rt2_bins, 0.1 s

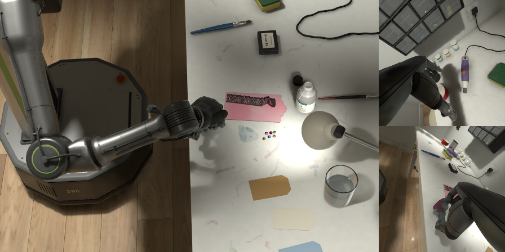R 511 -448 29, 1 3 -100, 56 83 3, 2, tips 21 41 128, 22 67 129, 8 53 77, -12 49 68, -26 49 62. L 729 265 204, 0 0 -100, -100 0 0, 114, tips 18 13 147, 25 -124 148, 5 -125 149, -15 -125 145, -33 -123 122. Camera 537 -1415 1488, -4 56 -83, 100 -3 -6

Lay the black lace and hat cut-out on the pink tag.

0 132 130 129 128 128 121 255 128 128 128 128 128 128 128 128 128 128 128 128 128 128 128 128 128 128 128 128 128 0 128 128 128 128 128 128 128 128 128 128 128 128 128 128 128
